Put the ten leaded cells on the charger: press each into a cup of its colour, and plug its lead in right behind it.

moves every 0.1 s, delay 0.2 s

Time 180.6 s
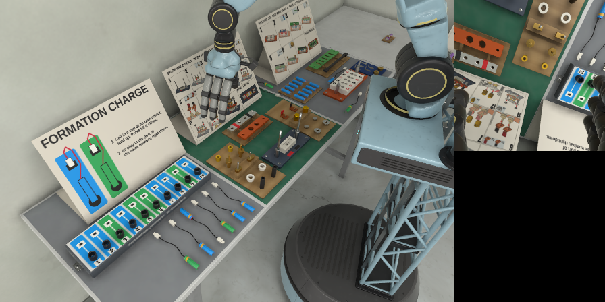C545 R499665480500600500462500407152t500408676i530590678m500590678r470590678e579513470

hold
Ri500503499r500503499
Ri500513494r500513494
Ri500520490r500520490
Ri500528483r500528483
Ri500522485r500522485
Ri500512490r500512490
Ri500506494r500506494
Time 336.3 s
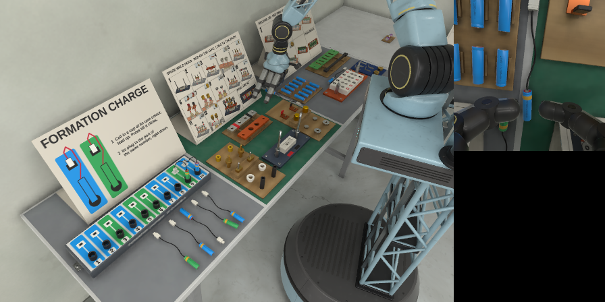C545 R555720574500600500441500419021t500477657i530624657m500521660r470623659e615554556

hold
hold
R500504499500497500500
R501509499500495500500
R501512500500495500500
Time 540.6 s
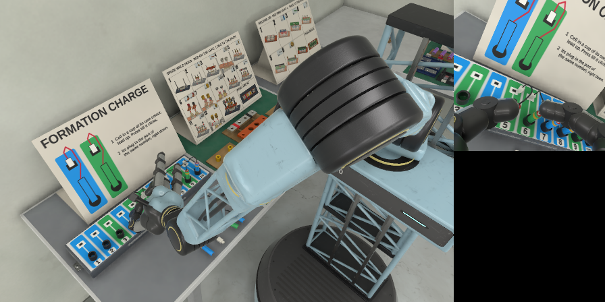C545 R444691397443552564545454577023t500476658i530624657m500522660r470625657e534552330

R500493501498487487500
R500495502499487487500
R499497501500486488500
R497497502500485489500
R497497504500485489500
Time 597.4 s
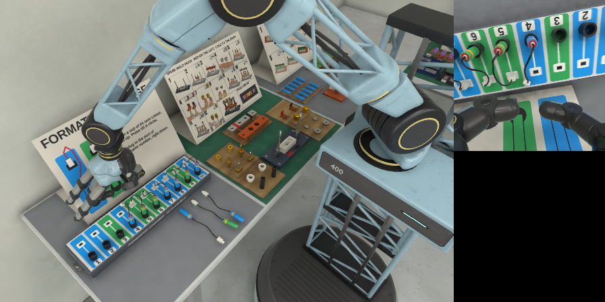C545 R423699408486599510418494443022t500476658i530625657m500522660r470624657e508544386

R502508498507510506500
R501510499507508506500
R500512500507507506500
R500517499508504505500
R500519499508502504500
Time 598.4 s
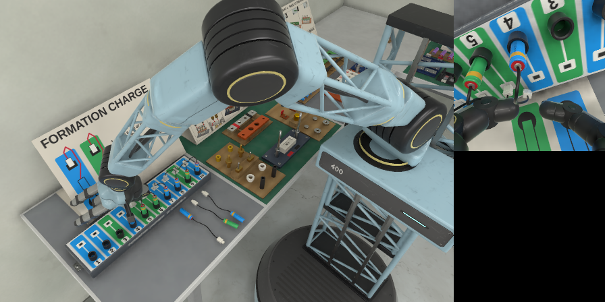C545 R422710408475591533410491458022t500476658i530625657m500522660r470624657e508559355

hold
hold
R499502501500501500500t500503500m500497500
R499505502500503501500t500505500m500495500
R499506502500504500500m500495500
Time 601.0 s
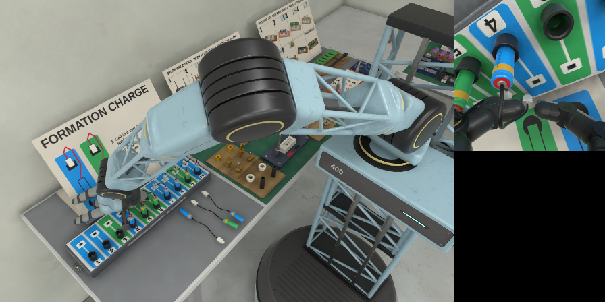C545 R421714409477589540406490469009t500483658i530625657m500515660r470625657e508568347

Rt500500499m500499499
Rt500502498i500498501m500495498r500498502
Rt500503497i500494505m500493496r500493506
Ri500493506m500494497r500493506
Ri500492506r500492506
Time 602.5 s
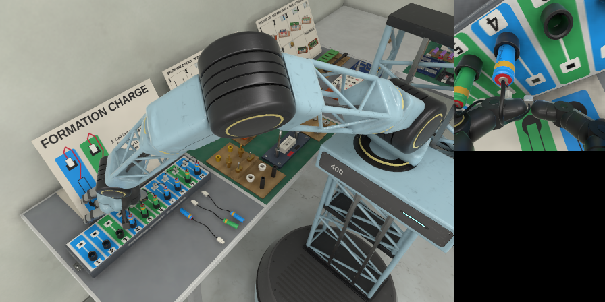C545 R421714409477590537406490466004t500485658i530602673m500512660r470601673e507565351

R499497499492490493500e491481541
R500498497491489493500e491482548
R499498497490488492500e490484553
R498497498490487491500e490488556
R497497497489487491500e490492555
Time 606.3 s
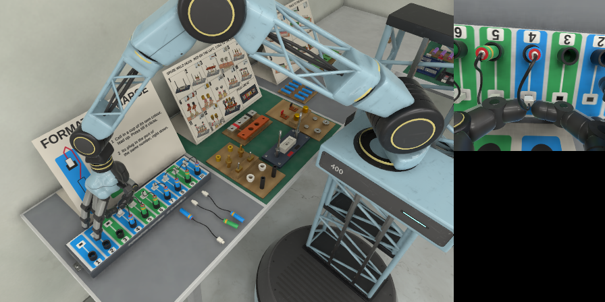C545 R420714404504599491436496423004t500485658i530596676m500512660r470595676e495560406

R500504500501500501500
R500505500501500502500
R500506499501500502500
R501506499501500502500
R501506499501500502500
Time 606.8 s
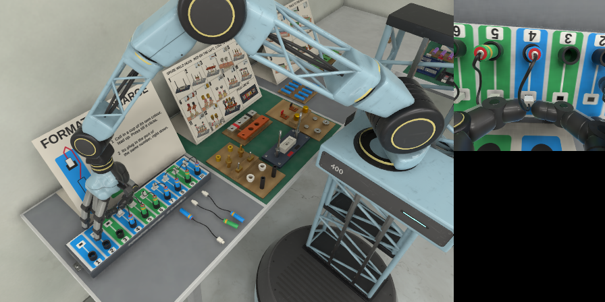C545 R420715404503600492436496423004t500485658i530596676m500512660r470595676e495560405

R501507499501500502500
R501507499501500502500
R500507499501500502500
R500507499500500502500
hold
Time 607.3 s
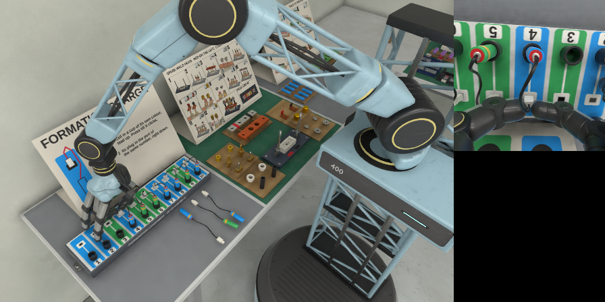C545 R420716404500600495436496423004t500485658i530596676m500512660r470595676e495559403

hold
R500505499
R500504499
R500503499
R500501499
R500500499
R500499499
R501499499
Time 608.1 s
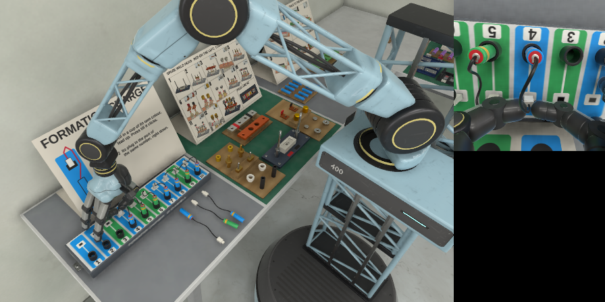C545 R420716404499600495436495423004t500485658i530596676m500512660r470595676e496559403

hold
hold
R500500500
Rt500508495i500499500
Rt500504496i500507496m500493495r500507497
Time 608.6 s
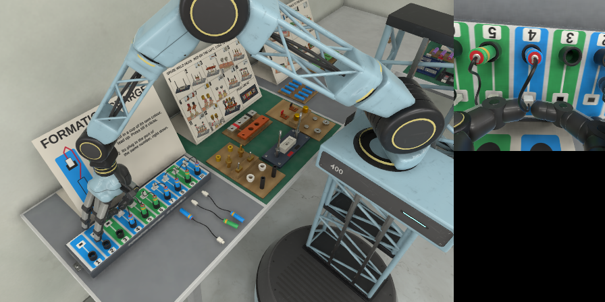C545 R420716404498600495436495423004t500485659i530596676m500512660r470595676e496558403

Rt500497498i500520488m500503498r500520489
Rt500492500i500522486m500509500r500522486
Rt500491500i500519487m500511500r500520486
Rt500491501i500513490m500508501r500513489
Rt500493500
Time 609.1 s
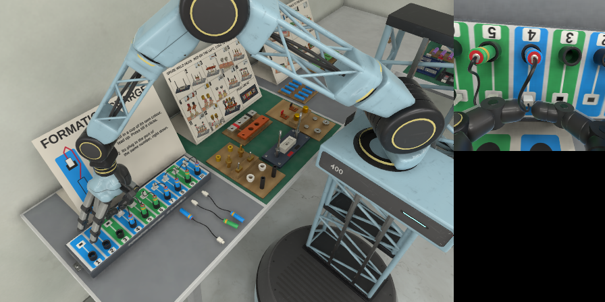C545 R420716404498600494436495423012t500481657i530614665m500516659r470614665e496558403

Rt500494500r500504497
Rt500495501i500502498
Ri500501499
hold
Rt500497502
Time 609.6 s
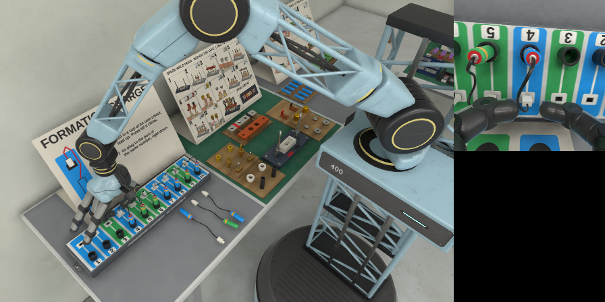C545 R420716404498600494436494423023t500475657i530624657m500522660r470625656e496558403

hold
hold
Rt500498502
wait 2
R501492503501500501500
R502481504501501501500t500498501
R503465504501504501500
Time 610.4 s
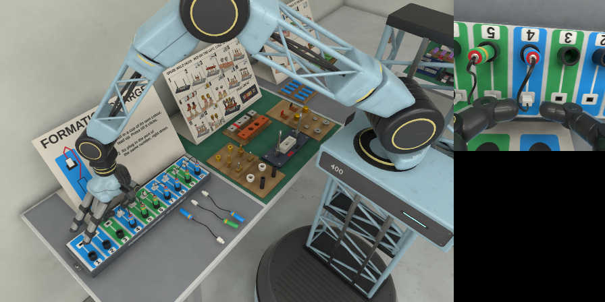C545 R420715404498600495436495423023t500475658i530624657m500522660r470625657e496557403

R504456502502508500500t500501499
R506462499501513499500t500502499
R508475497501517499500
R509486497500518499500
R511492497500519499500
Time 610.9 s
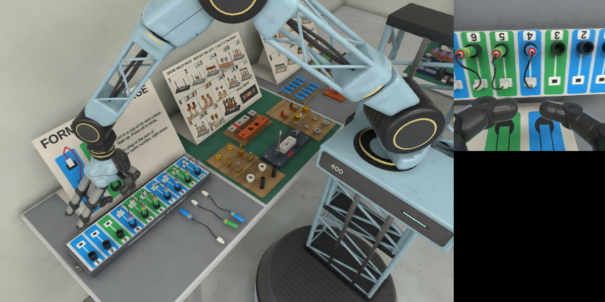C545 R422698405497600497425496434024t500475658i530624657m500522660r470625657e505545398

R513494496500519500500
R513494496500519500500
R514495496500519500500
R515496496500519500500
R515496496500519501500
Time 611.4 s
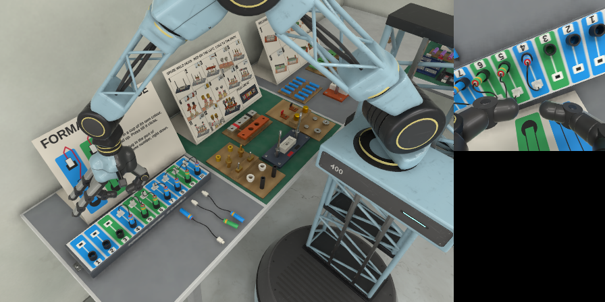C545 R429693403496600498406496467023t500475658i530624657m500522660r470625657e510540392

R516496496500519501500
R516496496500518500500e511493482
R517497495500518500500e511493481
R518498495500519501500e511493484
R518498496501519501500e512493485
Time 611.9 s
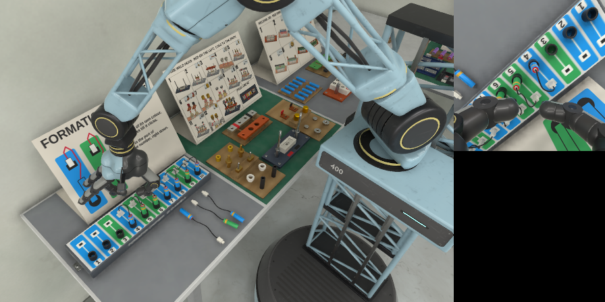C545 R437692401494600499400494499023t500475658i530624657m500522660r470625657e516536384

R518498497501519501500e512494485
R518499496500519500500e511495485
R518499496500518500500
R518500497501518501500
R517500497501519501500
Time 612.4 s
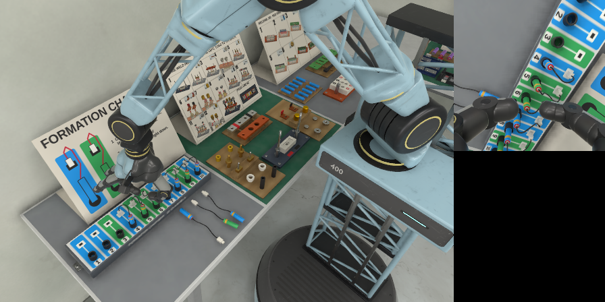C545 R446691399493600502406493534023t500475658i530624657m500522660r470625657e523532376

R517501498501519501500
R517501499501519501500
R518501500501518501500
R519501500501518501500
R519503500502519501500
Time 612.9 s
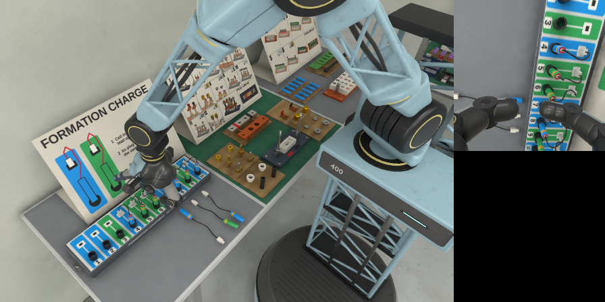C545 R456691398492599506424490565023t500475658i530624657m500522660r470625657e528531368

R519504500502519501500
R520505501503518501500
R520505503503518501500
R520506503503519501500
R521507503502519500500
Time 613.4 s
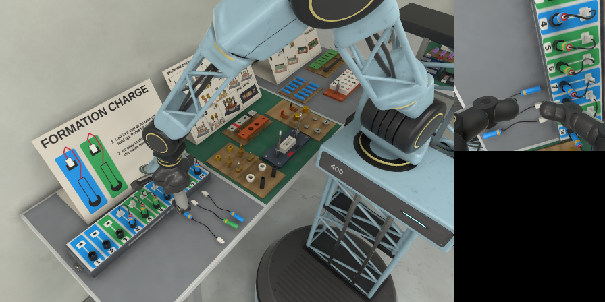C545 R467693399493599513454485588023t500475658i530624657m500522660r470625657e533532358

R521508503503519500500
R521509503503519500500
R521509503503518500500
R521510505502518500500
R522511505502519500500
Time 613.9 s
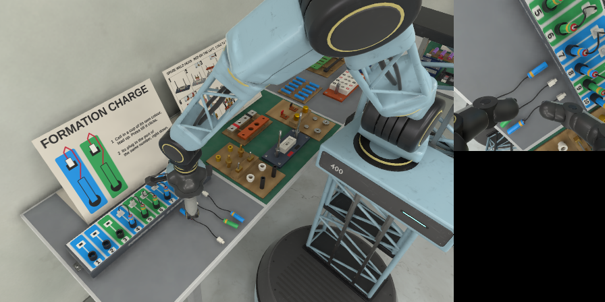C545 R477697400497598518485482597023t500475658i530624657m500522660r470625657e536536347

R523512504502519500500
R524513503501518500500
R524515504501519499500
R524518503500519499500e492516488
R523528502500518500500e483520494
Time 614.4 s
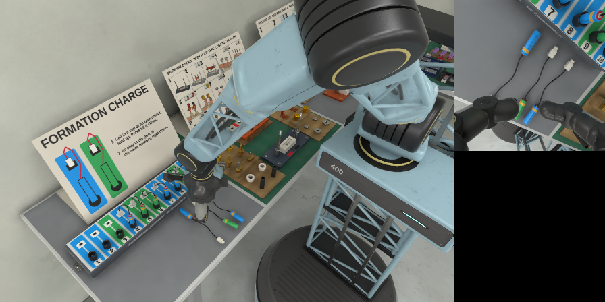C545 R490703402503598521519479596023t500475658i530624657m500522660r470625657e535543339

R523536503500517500500e475522501
R518533504500513499500e476519505
R512522502500509500500e483512506
R506510501e491505504
hold
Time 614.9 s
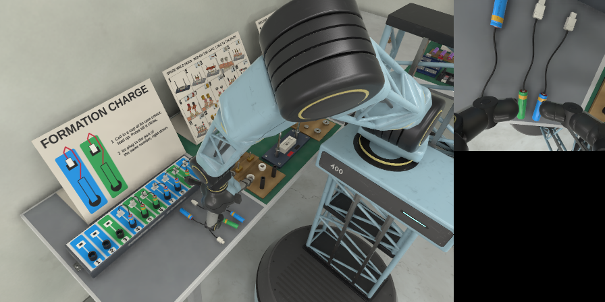C545 R501719404510598519547478586023t500475658i530624657m500522660r470625657e525553339

R500500500
hold
hold
hold
R500505499t500503500m500497500
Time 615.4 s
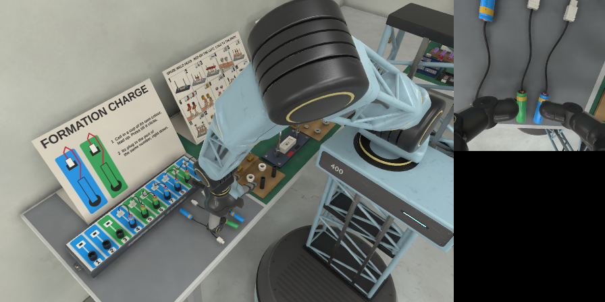C545 R502720404510598519548478585023t500475658i530624657m500522660r470625657e524553340

R500510498t500502499i500499502m500497499r500499501
R500511498t500501500i500501500m500499500r500499500
R500509499m500499500
R500507500500501500500t500502499i500498502m500497499r500499501
R499507500t500500499i500500499m500500501r500503497
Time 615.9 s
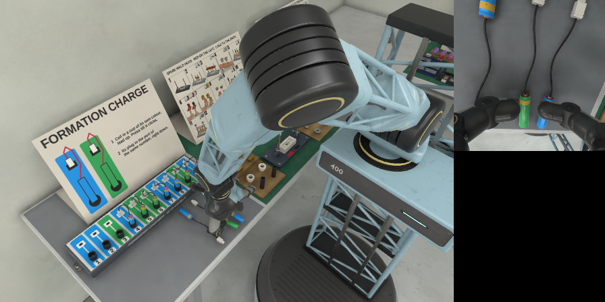C545 R502724403510598519548478585019t500477658i530625657m500520660r470621660e521556340

R500506500t500502499i500498501m500497499r500503497
R500505500t500501501i500501499m500501501r500504496
R500503500i500505496r500503497
Ri500505496r500503497
hold
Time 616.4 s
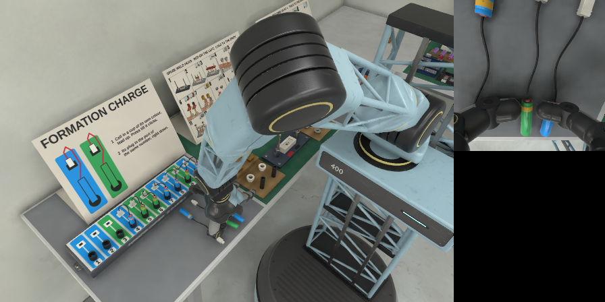C545 R502727403511598519549478584016t500479658i530622660m500518660r470620662e519557341

R501501500500500500500t500499500r500503497
Rr500506494
hold
Rt500501500m500498500
Rt500505500m500495500
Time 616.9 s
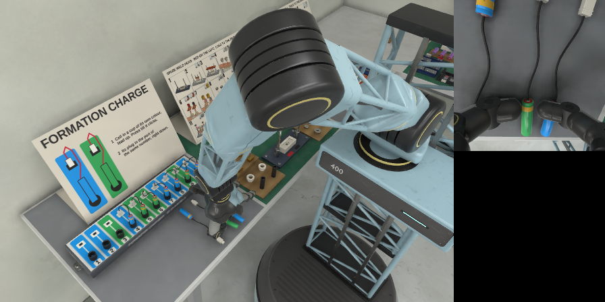C545 R502727403510598518549479585017t500479657i530623658m500519660r470619662e518557342

hold
Rm500495500
Rt500504500m500495500
Rt500499500m500499499
Rt500500499i500500499m500497498r500505496
Rt500501499i500496503m500496497r500500499
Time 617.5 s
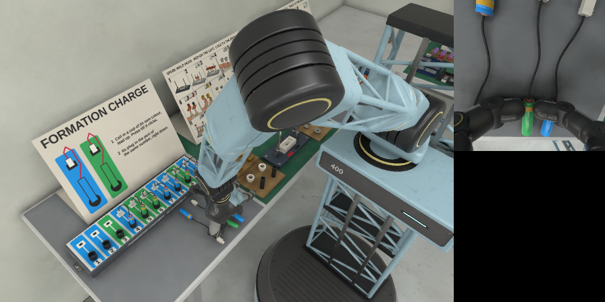C545 R502727403510598519549479585007t500483658i530623658m500514661r470619662e519557341

Ri500493506r500496503
Rt500503499i500494505m500496498r500494505
Ri500496503m500496499r500496503
hold
Ri500498502r500499501
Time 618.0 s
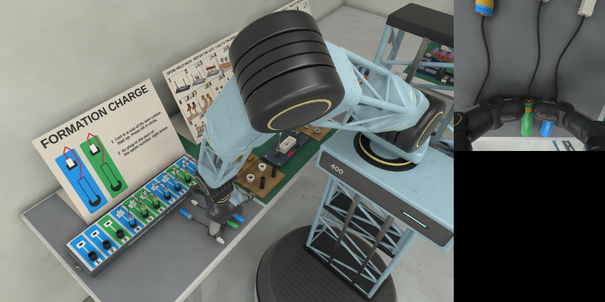C545 R502727403511598519549479585007t500483657i530614666m500513659r470613667e519557341

Ri500498501r500498501
R499496500i500499501
R499492501
R500490500
R501491500
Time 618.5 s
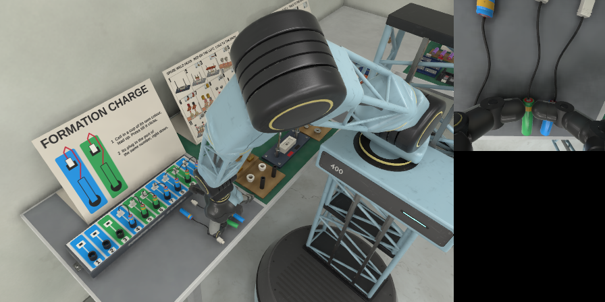C545 R502725403510598519549479584006t500483658i530609670m500513660r470605672e520556341

R500491500
R500491500
R500494500
R500498500
hold
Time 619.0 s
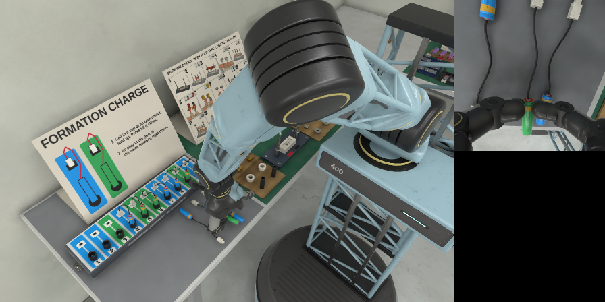C545 R502721403510598519549479585006t500483658i530610669m500513660r470604673e523553340

hold
R499495500501500502500
R498488501502501505500
R497478501503502508500
R495471502504503511500
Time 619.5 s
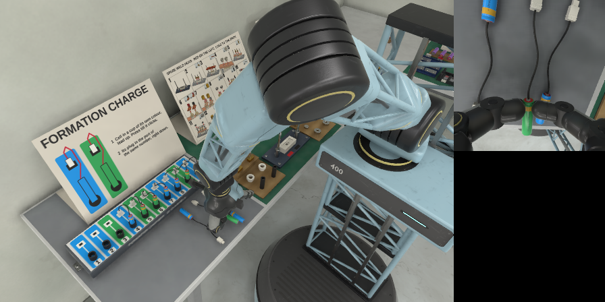C545 R501719403507598520550479584006t500483658i530610669m500513660r470604673e526551340

R494470502505502513500
R494473502506502514500
R492475501507501513500
R490475499507501513500
R487476495507500513500
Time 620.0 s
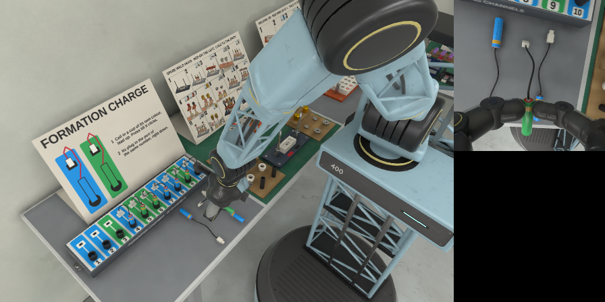C545 R497704404486595529557484580006t500483658i530610669m500513660r470604673e540535345

R485478495507499513500
R483482492508498512500
R483486491509497511500
R483490488510496511500
R483492488511496510500
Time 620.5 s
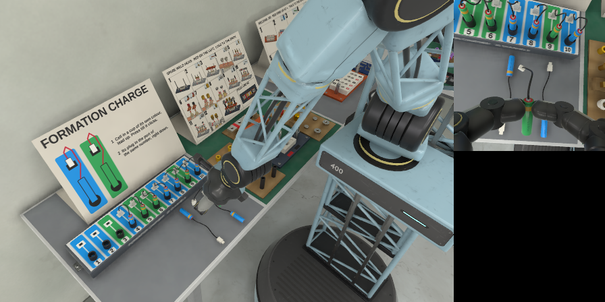C545 R489693402466585541559486580006t500483658i530610669m500513660r470604673e548527349

R482493487511496510500
R481493484511495510500
R480495483510495510500
R478496482510496510500
R478497482510496510500
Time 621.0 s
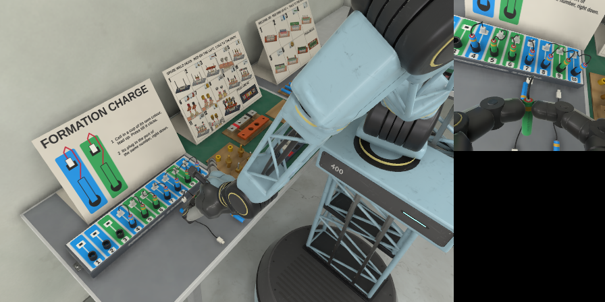C545 R478689394448568552555480581006t500483658i530610669m500513660r470604673e551535335

R478496482510496511500e506529466
R478497484509497511500e505532466
R477498484509498512500e503534468
R474499484509499512500
R471499484508499513500
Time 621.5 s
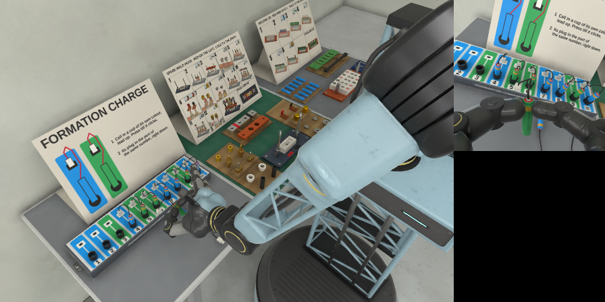C545 R466687386434547559555477580006t500483658i530610669m500513660r470604673e553549318

R468499485507500513500
R466499486505502513500
R465499488504503514500t500504498i500501499r500506496
R466499491503504514500
R468500496503506513500
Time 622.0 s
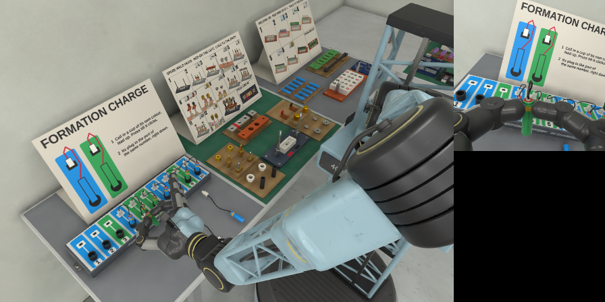C545 R448685378428524565562481576006t500483658i530610669m500513660r470605672e550568307

R470501502502508512500
R473506507501509511500
R475510510501509510500
R477516512502510509500
R479519514501511508500e473540505
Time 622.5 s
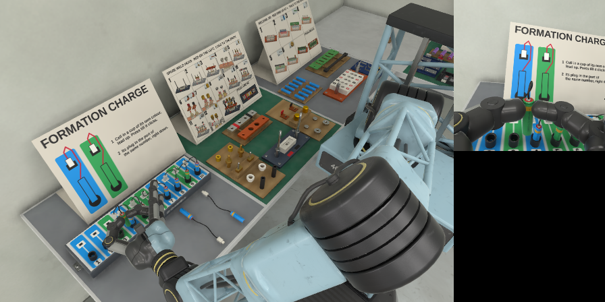C545 R432688381437505577577494563006t500483658i530606671m500513660r470607671e538586306

R484518512500509506500
R490512508500505504500
R496506504
hold
hold
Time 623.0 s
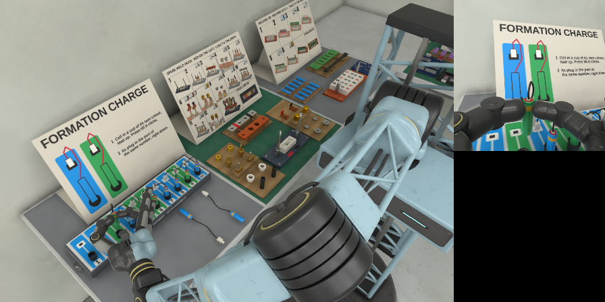C545 R426694385446500584584500554006t500483658i530606671m500513660r470607671e528600309

R500499500500500500500
hold
hold
hold
hold
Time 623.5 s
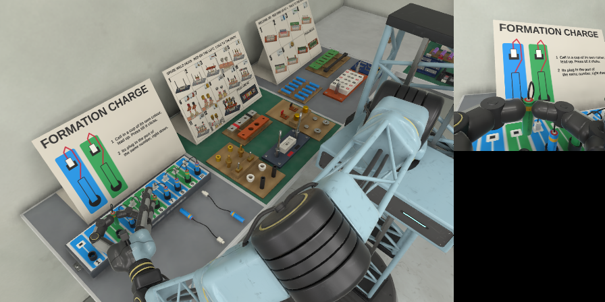C545 R426694385446500584584500554006t500483658i530606671m500513660r470607671e528600309

hold
hold
hold
hold
R500503500
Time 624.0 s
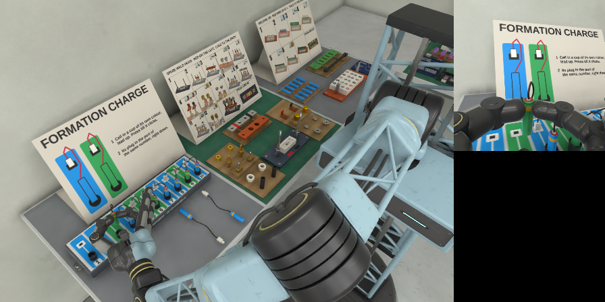C545 R426694385446500584584500554006t500483658i530606671m500513660r470607671e528600309

R500506500500499500500
R499510499500498500500
R499512499500497500500
R499514500500497500500
R500513501500497500500
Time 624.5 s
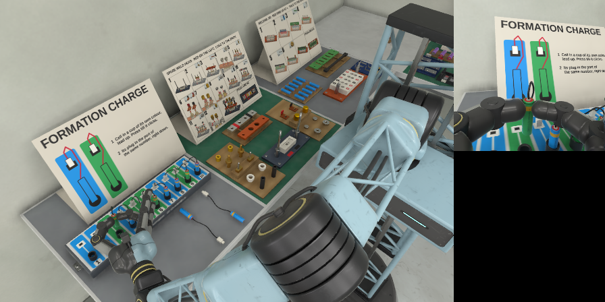C545 R426698385444500583583500556006t500483658i530606671m500513660r470607671e528603308

R500512500
R500509500
R500507500
R500505500
hold
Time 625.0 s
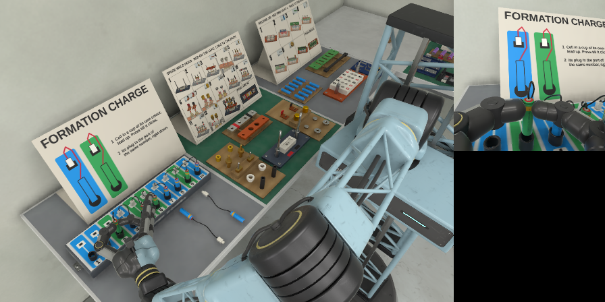C545 R425704385442500581581500558006t500483658i530606671m500513660r470607671e527608307

hold
hold
R500501501500499500500
R500502501500498499500
R500502501
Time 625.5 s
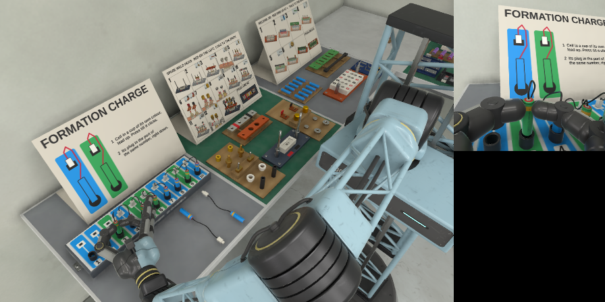C545 R425705385441500581581500559006t500483658i530606671m500513660r470607671e527609307

R500502501500499500500
R500504501
R500504500500499500500
R500504500
R500505500
